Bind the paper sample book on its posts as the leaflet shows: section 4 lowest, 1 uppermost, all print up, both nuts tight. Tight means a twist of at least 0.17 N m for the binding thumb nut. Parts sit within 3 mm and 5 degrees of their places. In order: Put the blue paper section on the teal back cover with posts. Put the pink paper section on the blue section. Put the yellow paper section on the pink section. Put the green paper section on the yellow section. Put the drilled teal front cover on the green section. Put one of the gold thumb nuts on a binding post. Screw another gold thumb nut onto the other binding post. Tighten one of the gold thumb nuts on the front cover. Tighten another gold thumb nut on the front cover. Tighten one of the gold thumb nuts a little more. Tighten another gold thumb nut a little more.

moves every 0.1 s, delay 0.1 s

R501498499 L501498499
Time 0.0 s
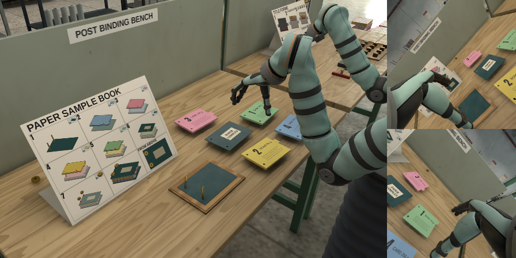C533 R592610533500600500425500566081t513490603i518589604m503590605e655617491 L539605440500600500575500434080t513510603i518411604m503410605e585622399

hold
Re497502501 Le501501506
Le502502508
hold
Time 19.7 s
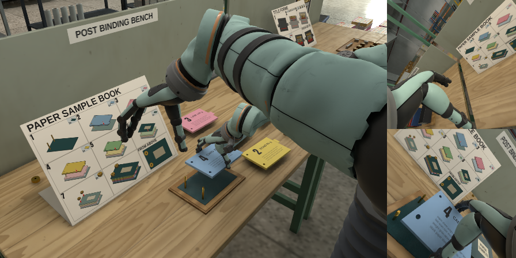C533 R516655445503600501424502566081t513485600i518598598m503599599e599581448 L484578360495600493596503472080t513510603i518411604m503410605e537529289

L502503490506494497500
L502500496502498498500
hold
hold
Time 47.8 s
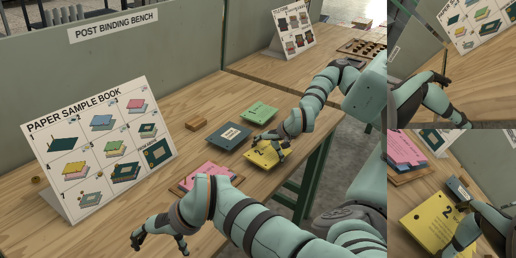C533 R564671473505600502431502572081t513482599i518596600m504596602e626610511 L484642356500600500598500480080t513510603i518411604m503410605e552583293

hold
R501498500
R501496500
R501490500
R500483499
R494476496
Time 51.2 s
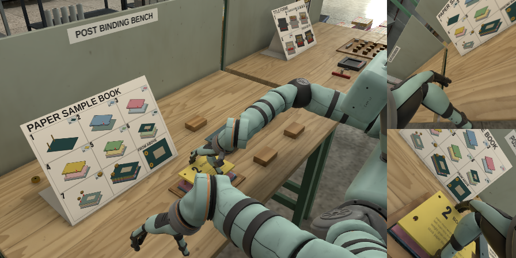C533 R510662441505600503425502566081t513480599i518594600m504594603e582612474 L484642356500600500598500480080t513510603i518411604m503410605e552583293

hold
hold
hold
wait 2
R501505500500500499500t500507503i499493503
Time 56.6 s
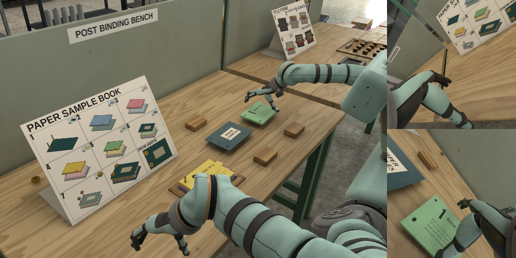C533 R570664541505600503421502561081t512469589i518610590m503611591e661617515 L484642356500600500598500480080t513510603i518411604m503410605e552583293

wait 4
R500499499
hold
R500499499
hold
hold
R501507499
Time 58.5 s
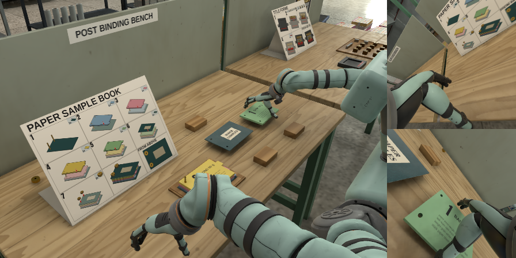C533 R570671541504600503422501562081t512469589i518610590m503611591e660620515 L484642356500600500598500480080t513510603i518411604m503410605e552583293

Rt500504504i500495504m500495504
Ri500495504m500495504
Rt500501502i500495504m500495504
Rt500502502i500495504m500495504
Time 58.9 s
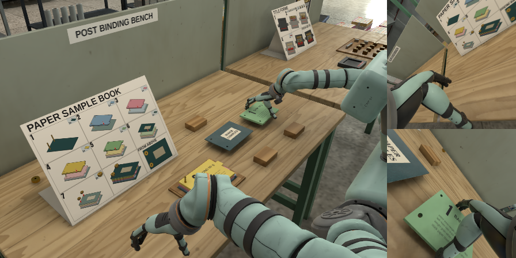C533 R570671541504600503422501562081t512474594i518604595m503604596e661620515 L484642356500600500598500480080t513510603i518411604m503410605e552583293

Rt500503502i501500500m500495504
Rt500503502i500501499m500495503
Rt500504502m500494503
Rt500504502m500499500
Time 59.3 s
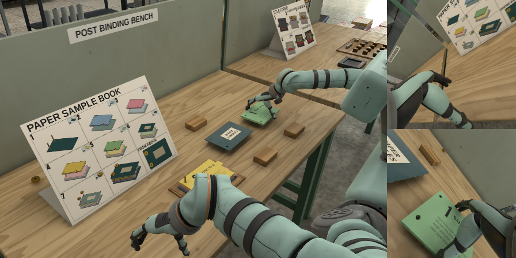C533 R570671541504600503422501562081t512477596i518602596m503599601e661620515 L484642356500600500598500480080t513510603i518411604m503410605e552583293

Rt500504502m500501499
Rt500504503
Rt500502502i500498501m500499501
R501499500t500504501i500495502m500496501
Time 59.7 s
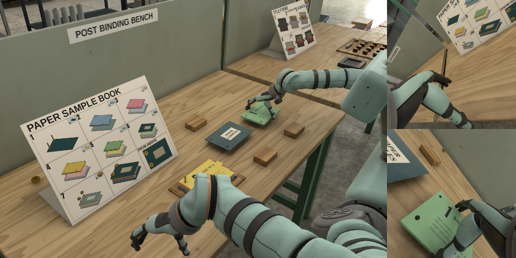C533 R570670541504600503422501562081t512481599i518603596m503599600e661620515 L484642356500600500598500480080t513510603i518411604m503410605e552583293

Rt500508503i500493504m500494502
Rt500510503i500493503
Rt500510504m500495502
Ri500495502m500494502
R501498500t500510503
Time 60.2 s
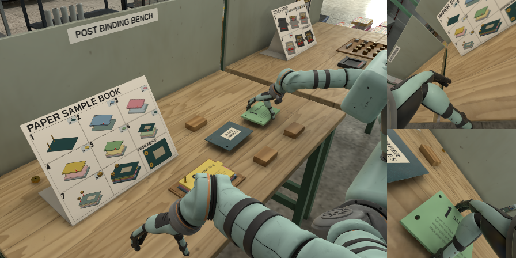C533 R570670541504600503422501562081t513483599i518597598m503597601e661620515 L484642356500600500598500480080t513510603i518411604m503410605e552583293

R501497500t500510503
R501493499m500493502
R500486499
R498478494
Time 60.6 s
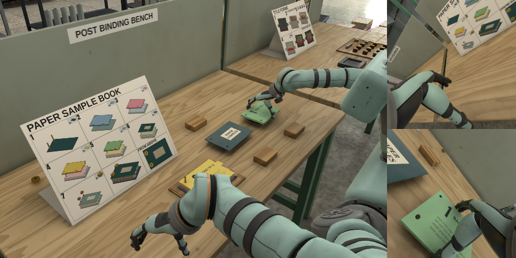C533 R570669541504600503422501562081t513483599i518597599m503597602e661620515 L484642357500600500598500480080t513510603i518411604m503410605e552583293

R493472485
R486475474
R480486462
R476495456499501500500e472497501
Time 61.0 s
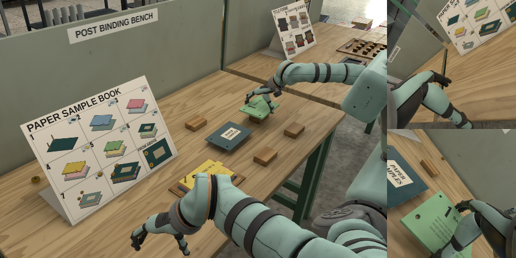C533 R565659533504600503422501562081t513483599i518597599m503597602e658617515 L484641356500600500598500480080t513510603i518411604m503410605e552583293

R475498454
R475498454t499511503
R475500453
R476499454500501500500
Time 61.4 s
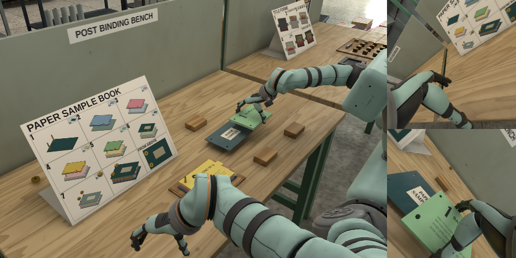C533 R554659512504600503422502563081t513484600i518597599m503597602e645616515 L484642356500600500598500480080t513510603i518411604m503410605e552583293

R476499454
R476499454
R476498454499500501500
R476498454
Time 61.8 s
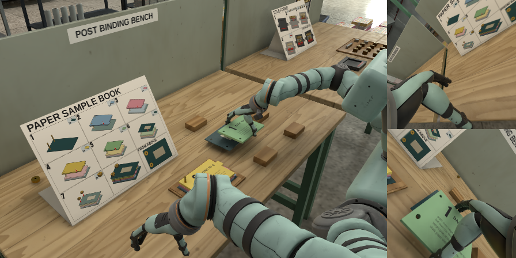C533 R543660494505600503423502564081t513484600i518598599m503597602e627616512 L484642356500600500598500480080t513510603i518411604m503410605e552583293

R476499454
R476499454500501500500
R476499454
R476498454
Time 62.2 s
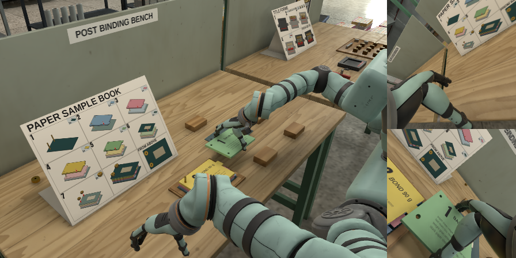C533 R532660474505600502424502565081t513484600i518598599m503597602e608614503 L484642356500600500598500480080t513510603i518411604m503410605e552583293

R477498456499500501500
R479498460
R483499466500501501500
R487499474
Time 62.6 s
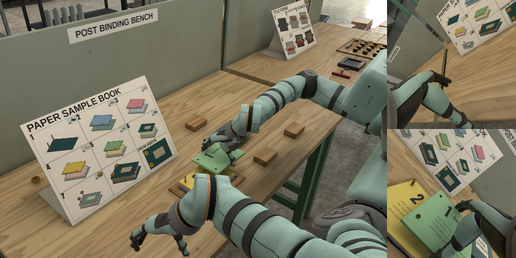C533 R519660453505600502424502565081t513484600i518598599m503597602e592612489 L484642356500600500598500480080t513510603i518411604m503410605e552583293

R491498481
R495498488
hold
hold
